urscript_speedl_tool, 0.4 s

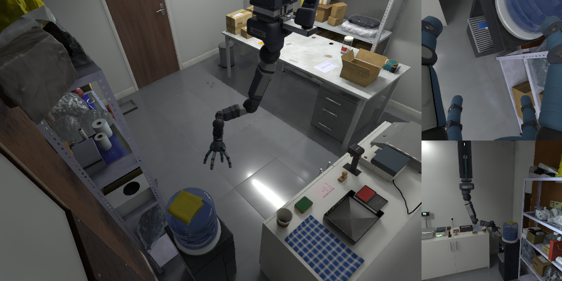R -91 1240 974, -11 82 -57, -93 11 35, 150, tips 0 -86 147, 86 0 147, 0 86 147, -86 0 147. Base. Camera 1430, -8 72 69, 99 11 0

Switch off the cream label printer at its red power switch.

speedl(in_tool([0.000, 0.000, 0.000, 0.00, 0.00, 0.00]), a=5)
rq_move(100)
set_thumb([0.000, 0.134, 0.022])
set_index([-0.077, 0.005, 0.022])
set_middle([0.000, -0.077, 0.022])
set_ring([0.077, 0.004, 0.022])
set_base([0.000, 0.000, 0.000])
